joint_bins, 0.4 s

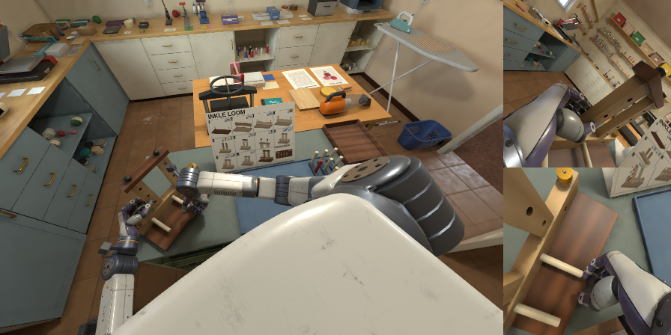R joints 27 14 -52 91 28 -88 128, 471 8 927, -5 67 -74, 25 -71 -65, 25, tips 15 27 124, 21 66 126, 4 67 126, -13 68 122, -27 69 109. L joints -1 16 -15 83 -50 19 150, 558 115 999, 39 -91 -9, -92 -39 -2, 16, tips 17 -31 124, 22 -62 126, 4 -62 125, -13 -63 121, -27 -59 108. Torso joints 910. Base. Camera 104 -44 1610, 45 -34 -82, -61 -79 0

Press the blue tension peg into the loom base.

128 157 122 160 139 98 114 65 128 128 128 128 129 128 128 128 128 128 128 128 128 128 128 129 128 128 127 128 128 128 3 128 128 128 128 128 128 128 128 128 128 128 128 128 128 128 128 128 128 128
